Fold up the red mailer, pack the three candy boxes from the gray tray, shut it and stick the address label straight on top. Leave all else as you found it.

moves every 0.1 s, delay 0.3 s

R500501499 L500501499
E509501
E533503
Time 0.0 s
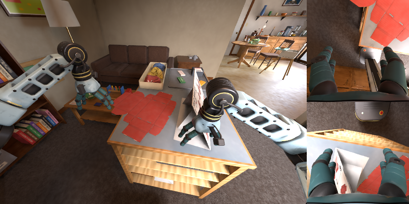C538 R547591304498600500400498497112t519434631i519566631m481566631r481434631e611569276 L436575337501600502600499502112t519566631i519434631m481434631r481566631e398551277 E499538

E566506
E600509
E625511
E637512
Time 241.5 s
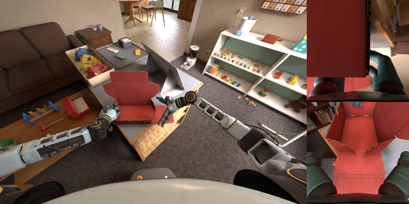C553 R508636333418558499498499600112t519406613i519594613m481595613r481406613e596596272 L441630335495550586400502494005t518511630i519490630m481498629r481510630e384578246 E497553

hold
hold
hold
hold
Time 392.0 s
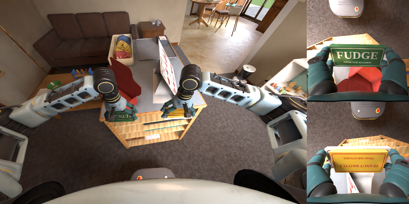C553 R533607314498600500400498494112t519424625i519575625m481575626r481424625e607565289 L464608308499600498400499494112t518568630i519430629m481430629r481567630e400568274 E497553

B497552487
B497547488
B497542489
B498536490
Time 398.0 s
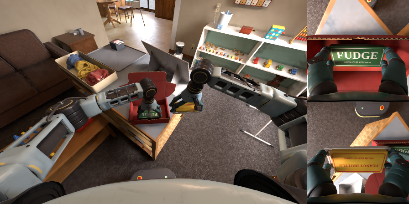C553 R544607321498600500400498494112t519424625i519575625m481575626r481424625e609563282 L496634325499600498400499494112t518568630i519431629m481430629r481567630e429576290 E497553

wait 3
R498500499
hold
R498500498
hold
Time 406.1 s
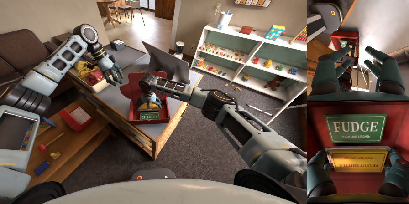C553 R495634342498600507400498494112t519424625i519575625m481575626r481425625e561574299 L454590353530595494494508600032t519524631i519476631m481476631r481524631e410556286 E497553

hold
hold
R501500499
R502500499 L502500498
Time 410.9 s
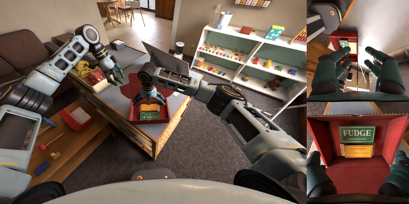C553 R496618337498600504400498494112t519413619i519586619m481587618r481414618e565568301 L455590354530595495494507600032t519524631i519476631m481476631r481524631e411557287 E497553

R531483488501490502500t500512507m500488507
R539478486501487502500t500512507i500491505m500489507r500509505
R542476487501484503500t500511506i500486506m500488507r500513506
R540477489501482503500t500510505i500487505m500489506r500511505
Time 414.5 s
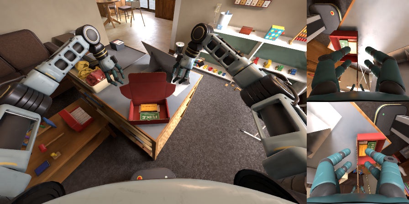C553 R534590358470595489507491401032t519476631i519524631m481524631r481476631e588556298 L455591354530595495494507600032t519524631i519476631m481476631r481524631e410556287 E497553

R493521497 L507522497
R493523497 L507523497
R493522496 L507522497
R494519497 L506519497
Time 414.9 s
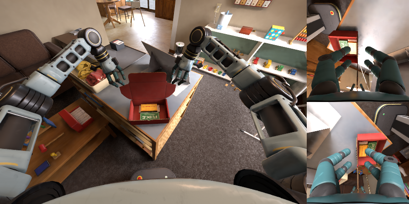C553 R533593358470595489507491401032t519476631i519524631m481524631r481476631e588558298 L456594353530595495494507600032t519524631i519476631m481476631r481524631e410558287 E497553

R496513497 L504513498
R498508498
hold
hold
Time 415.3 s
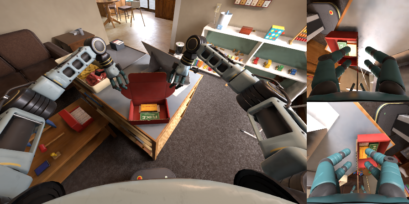C553 R531600357470595489507491401032t519476631i519524631m481525631r481476631e587561297 L458601353530595495494507600032t519524631i519476631m481476631r481524631e411561287 E497553

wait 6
Rt500505500i500495500m500494500r500506500 Lt500495500i500505500m500504500r500495500
hold
Rt500505500i500495500m500494500r500506500 Lt500495500i500505500m500504500r500495500
Rt500505500i500495500m500494500r500506500 Lt500495500i500505500m500504500r500495500
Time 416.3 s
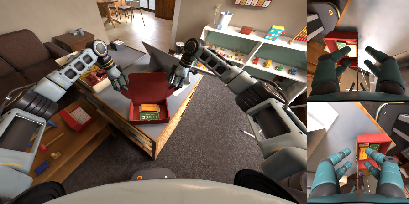C553 R530602357470595489507491401032t519476631i519524631m481525631r481476631e587562297 L459602353530595495494507600032t519524631i519476631m481476631r481524631e411562287 E497553

Rt500505500i500495500m500494500r500506500 Lt500495500i500505500m500504500r500495500
Rt500505500i500495500m500494500r500506500 Lt500495500i500505500m500504500r500495500
Rt500505500i500495500m500494500r500506500 Lt500495500i500505500m500504500r500495500
Rt500505500i500495500m500494500r500506500 Lt500495500i500505500m500504500r500495500
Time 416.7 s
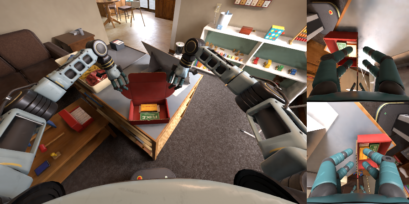C553 R530602357470595489507491401020t519482631i519518631m481518631r481483631e587562297 L459602353530595495494507600020t519518631i519481631m481480631r481519631e411562287 E497553

Rt500505500i500495500m500494500r500506500 Lt500495500i500505500m500504500r500495500
Rt500505500i500495500m500494500r500506500 Lt500495500i500505500m500504500r500495500
Rt500505500i500495500m500495500r500503500 Lt500495500i500505500m500504500r500495500
Rt500505500i500495500m500499499r500501499 Lt500495500i500505500m500504500r500495500
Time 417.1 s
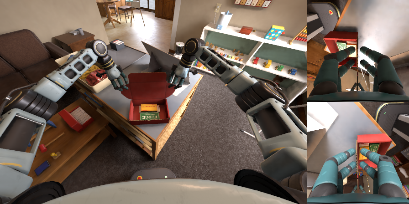C553 R530602357470595489507491401008t519488631i519513631m481511631r481490631e587562297 L459602353530595495494507600008t519512631i519487631m481485631r481513631e411562287 E497553

Rt500503499i500495498m500493497r500507497 L499501499t500499500i500500499m500504500r500496500
Rt500510495i500485492m500482491r500519491 Li500500499m500504500r500499500
Rt500516490i500475485m500473484r500527484 Lt500494497i500508496m500505498r500494497
Rt500518489i500473482m500470481r500530481 Lt500487494i500520491m500515492r500484491
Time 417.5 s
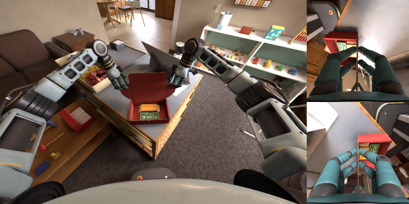C553 R530601357470595489507491401000t519493632i519509632m481508632r481492632e587562297 L459602353530595495494507600000t519507632i519491632m481490631r481507631e411562287 E497553

R500500498t500517490i500473483 Lt500481490i500528485m500524486r500475485
Rr500529482 Lt500481489i500530483m500526484r500473483
Lt500481489
L500500498
Li500529482
R500500498500503500500 L500500497500497500500
R500500496500507499500 L500500496500493500500
R500500494500512499500 L500500494500488501500
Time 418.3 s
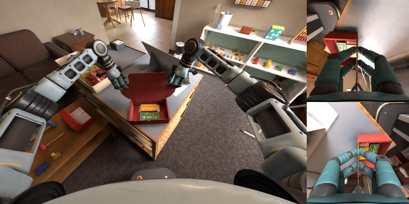C553 R530602357469595489507491401000t519494630i519507631m481507631r481494631e587562297 L458602353529595495494507600000t518505631i519492631m481492630r481505630e411562287 E497553

R499500493500516498500 L501500493500483501500
R499500492500519498500 L501500492500481501500
R499500492500520498500 L501500492500480501500
R499499492500521499500 L502500492500480501500
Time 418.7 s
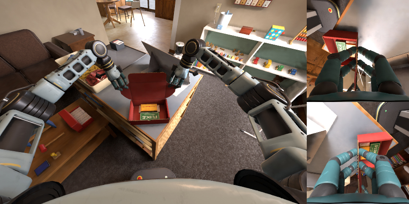C553 R530601356469595492498491400000t519494630i519507631m481507631r481494631e589562296 L458602352529596498485507599000t518505631i519492631m481492630r481505630e409562286 E497553

R498499492500521499500 L503500492500479501500
R498500492500521498500 L503500493500479501500
R497500492500521498500 L503500493500479501500e494497497
R497500492500521498500e505497499 L504500493500479501500
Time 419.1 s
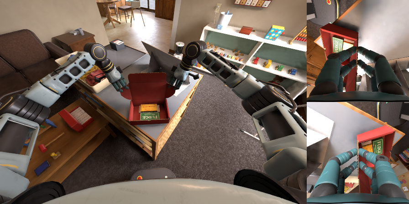C553 R530601354470595499475491404000t519494630i519507631m481507631r481494631e593564295 L459602350527596504463506593000t518505631i519492631m481491630r481504630e406563283 E497553

R497500493500521499500 L504500493500479502500
R496500493500521499500 L504500493500479501500
R496500492500521499500 L505500493501479501500
R496500492501521499500 L505500492502479501500
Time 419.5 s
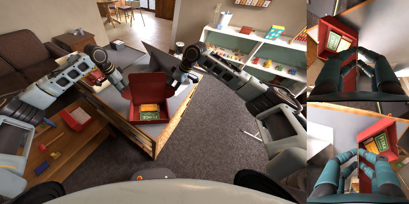C553 R529601352473596507452493412000t519494630i519507631m481507631r481494631e595564293 L460602348524597511442505581000t518505631i519492631m481492630r481504630e403563281 E497553

R496500491502520499500 L505500491502480501500
R496501490503520499500 L506501490503480501500
R496501490504521499500 L506501490503479501500
R495502490504521499500 L506502491504479501500e498498499
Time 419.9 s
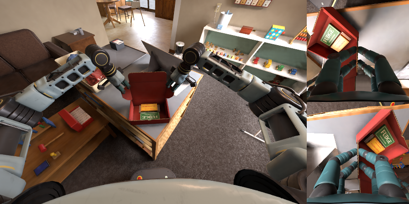C553 R528600350476596514433494426000t519494630i519507631m481507631r481494631e597563292 L461601346519597517424503565000t518505631i519492631m481492630r481504630e402563280 E497553

R495502490504521500500 L506502491505479500500
R495502490505521500500 L507502491506479500500
R494502490505521501500 L507503490506479500500m500526483r500475484
R494503490506521501500 L507503491506479499500
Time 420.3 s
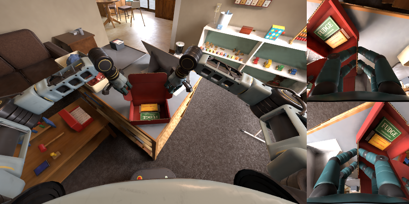C553 R526600348482596523417498444000t519494630i519507631m481507631r481494631e598563292 L463601343512596524411500545000t518505631i519492631m481491630r481504630e401563279 E497553

R494503490506521502500 L507503491506479499500
R494503491506521502500 L507503491506479499500
R494503491506521502500 L507504491507480498500
R494503491506521502500 L507504492507480498500
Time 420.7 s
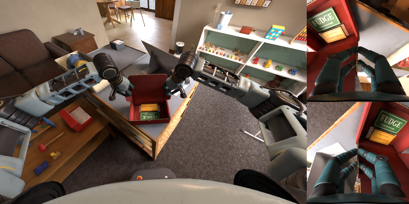C553 R525601345488594533406500465000t519494630i519507631m481507631r481494631e598565292 L466602341506594533403498522000t518505631i519492631m481491630r481504630e400563279 E497553

R494503491507520503500 L507504492507480498500
R495503492506517503500 L507504493506483498500
R496503494505513502500 L505504494506486498500
R497502496503508502500 L503503496
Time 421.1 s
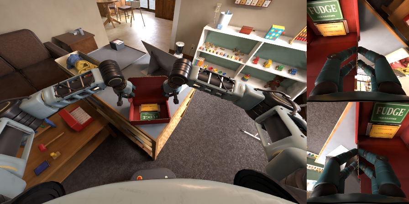C553 R523602343494591541401499488000t519494630i519507631m481507632r481494631e596566292 L468602339498591540400499499000t518505631i519492631m481491630r481504630e402565280 E497553

hold
hold
hold
L500501500500500500500
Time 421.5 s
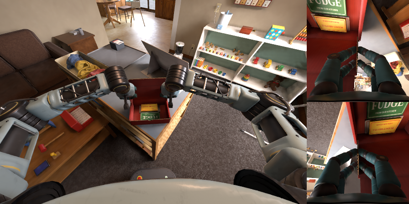C553 R522602341498588547400497503000t519494630i519507631m481507632r481494631e594568293 L469603337494589545401501484000t518505631i519492631m481491630r481504630e404567281 E497553

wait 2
R500502497503500500500 L500503497503500500500
R500503494505500500500 L500505494506500500500
R501506490509501500500e506500496 L500507490509500501500
R501508488512501500500 L500509488512500501500
R501510486514500500500 L501511487514500501500
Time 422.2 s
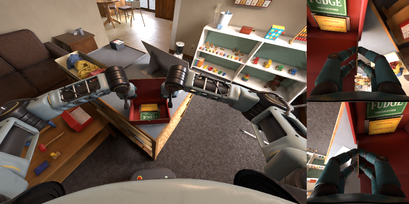C553 R521602341498588547400496503000t519494630i519507631m481507632r481494631e594568293 L469603337494589545401501484000t518505631i519492631m481491630r481504630e404567281 E497553

R501511486515500501500 L501512486516500501500
R500512486516500501500 L500513486516500501500
R500512486516500501500 L500514487516500501500
R500513487516500501500 L500515487516500500500
